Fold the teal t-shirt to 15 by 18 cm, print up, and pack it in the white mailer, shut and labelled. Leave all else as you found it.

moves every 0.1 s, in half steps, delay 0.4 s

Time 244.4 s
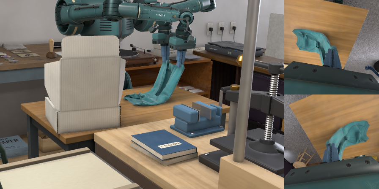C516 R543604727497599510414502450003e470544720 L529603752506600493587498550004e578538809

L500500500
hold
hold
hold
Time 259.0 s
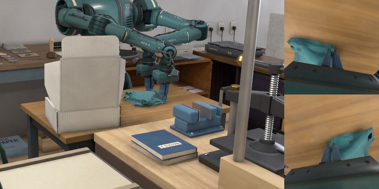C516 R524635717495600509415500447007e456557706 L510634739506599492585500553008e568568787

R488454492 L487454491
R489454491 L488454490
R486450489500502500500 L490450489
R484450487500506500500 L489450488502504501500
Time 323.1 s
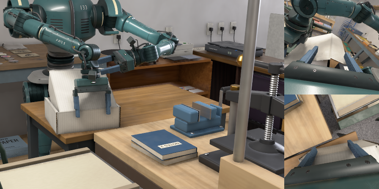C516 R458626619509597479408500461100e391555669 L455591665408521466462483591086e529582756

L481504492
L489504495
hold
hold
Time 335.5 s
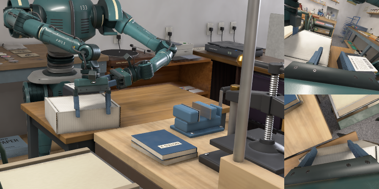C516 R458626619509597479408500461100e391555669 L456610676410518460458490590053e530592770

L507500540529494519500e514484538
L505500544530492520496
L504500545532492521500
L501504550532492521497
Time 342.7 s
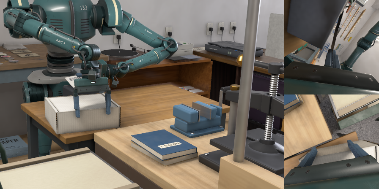C516 R458626619509597479408500461100e391555669 L431615717416505446511404474000e532593795

R502480494500500500495 L503470488494502494500
R504480498502500501500 L506474487494502494500
R504478501503500502495 L507478485494502494500
R505476503504500501500 L508482484495502497500
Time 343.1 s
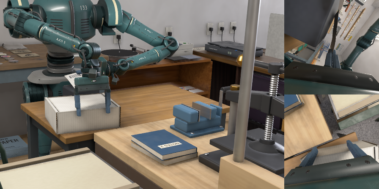C516 R458623618509597479408500461095e392554670 L431610716415506447508403477000e534590793

R504474505504500501495 L510484480497504498500
R504476505503500502500 L512486477499504497500
R505478503503500502495 L517488473499504497500e510468473
R504478505505500503500 L520490470497504498500e509468472
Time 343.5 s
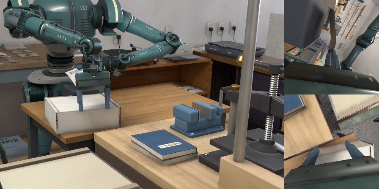C516 R459619618508598481408500461085e394553671 L432605713415507448504402481000e536586789

R502480508506500502495 L522490466497504498500e507472474
R501482510506500502500 L525492461498504499500
R498484511505500503495 L529494459499504497500
R497484515505500503500 L530496457498504496500
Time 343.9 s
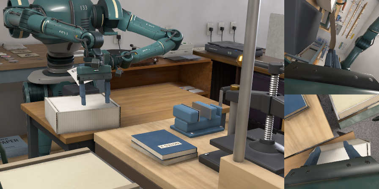C516 R460614619506599485408500461075e396551672 L436602707413508451502402482000e538580784

R496486517505500503495 L529498459
R496490509 L517500473498502499500
R499496502502500501495 L507500490
R500500500e502494504 L501500498500500500500
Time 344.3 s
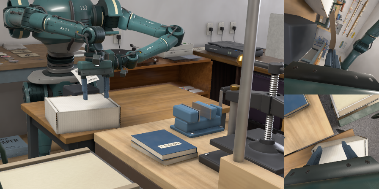C516 R460610622505599488408500461065e397550672 L441600698412508453499401483000e538575778

R501502503500500500495 L500500500
R500500500
R500500500501500498495
R500500500
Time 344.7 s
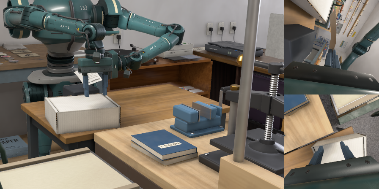C516 R459609623504599490408500461055e397549673 L444600695412508454499401484000e538573776

R500500500500500500495
hold
R500500500500500500494
L502502482498502499500
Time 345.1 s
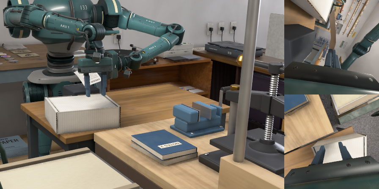C516 R459609623505599490408500461045e396548672 L444600695412508454499401484000e538573776

L504506453496504499500
L506510435493506500500
L509512434493506500500
L509510442494506498500
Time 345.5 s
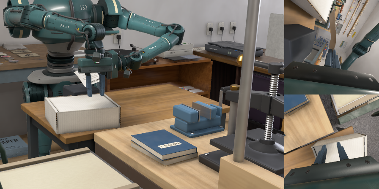C516 R459609623504599490408500461034e396548672 L444600694412508454499401484000e538574775

L508510448494506498500
L506510454494504498500
L508512458496502499500
L508512462496500499500
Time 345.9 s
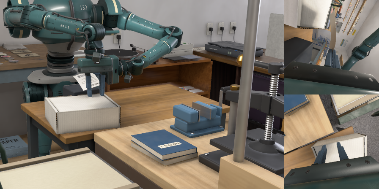C516 R459609623504599490408500461034e396548672 L445602680409506458498401489000e534576764

L508512465496500499500
L509510468
L508510469497502501500
L507512471496502499500
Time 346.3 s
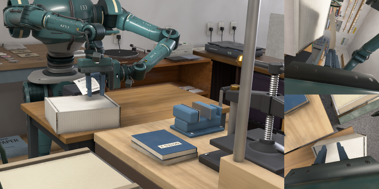C516 R459609623504599490408500461034e396548672 L447604671409505460497400494000e530578756

L506512476e486502477
L506510480497500501500
L505510484496502499500
L504510491
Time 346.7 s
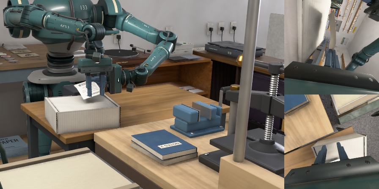C516 R459609623504599490408500461034e396548672 L448607664408504461497400496000e527580751

L502504494
hold
hold
R499502502
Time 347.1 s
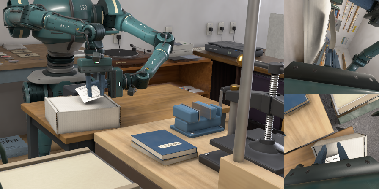C516 R459609623504599490408500461034e396548672 L449609661408503462497400499000e525581748

R495502516503500502500 L500504500
R489500531505500503497 L500510500
R489500536505500503500 L499514502
R490502534506500502500 L499514502
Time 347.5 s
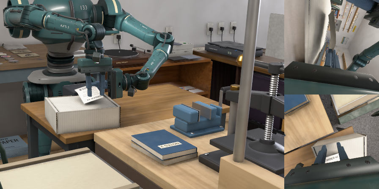C516 R459609623504599490408500461034e396548672 L449609660408503462497400499000e525581748

R491504532506500502500 L501514503
R490506530505500503500 L499514504
R490506527505500503500 L499512504
R492506523506500502500e492492497 L501510503
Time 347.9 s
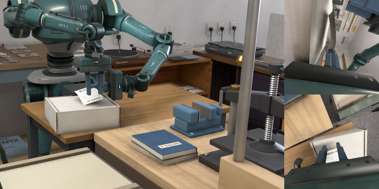C516 R457609630503600494408500461031e391546670 L449611661408503462497400499000e524582748

R494508520 L501506503
R494510520503500502500 L499504502
R494512517
R496514514503500502500
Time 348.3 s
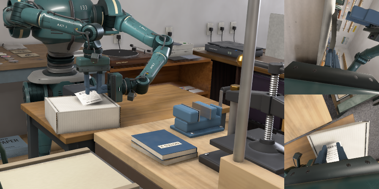C516 R456610636501600498408500461031e388545669 L449614661408503462497400499000e524584748

R497510508
hold
hold
hold
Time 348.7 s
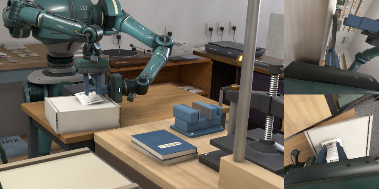C516 R455613639500600500408500461031e387545668 L449614661408503462497400499000e524584748

R500506500
R500516500
R500520500
R500520500
R500520500
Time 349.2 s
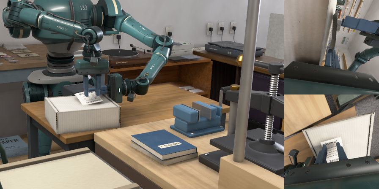C516 R454613640500600500408500461031e387545668 L449614661408503462497400499000e524584748

R500518500
R500512500
R500510500
hold
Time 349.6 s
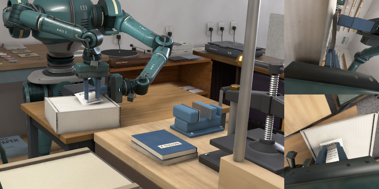C516 R454617640500600500408500461031e387548668 L449614661408503462497400499000e524584748

R500504500
hold
hold
hold
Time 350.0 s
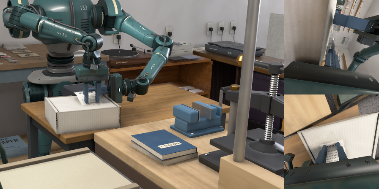C516 R454620640500600500408500461031e387549668 L449614661408503462497400499000e524584748

R500502500
hold
R500502500
hold
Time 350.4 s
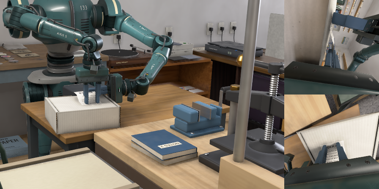C516 R454620640500600500408500461031e387549668 L449614661408503462497400499000e524584748

hold
R500502500
R500504500
hold
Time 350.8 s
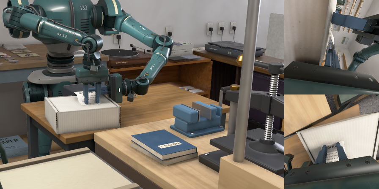C516 R454621640500600500408500461031e387549668 L449614661408504462497400499000e524584748

hold
R500504500
R500506500
hold
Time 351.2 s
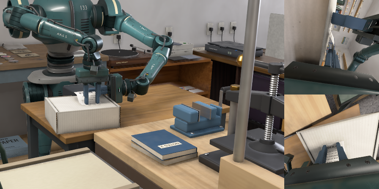C516 R454621640500600500408500461031e387549668 L449614661408504461497400499000e524584748

hold
L499496502500500500515
L499494502
L503494499
L504494498
hold
L506498502
L513500506
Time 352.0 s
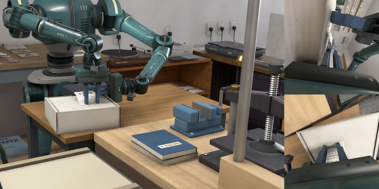C516 R454621640500600500408500461031e387549668 L449614662408504462497400499015e524583749

L518500509
L526500512
L532500514
L537500517
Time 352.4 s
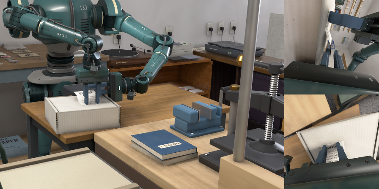C516 R454621640500600500408500461031e387549668 L450613662408504461497400499015e525583750

L539498521
L542498520
L542496520
L537494517
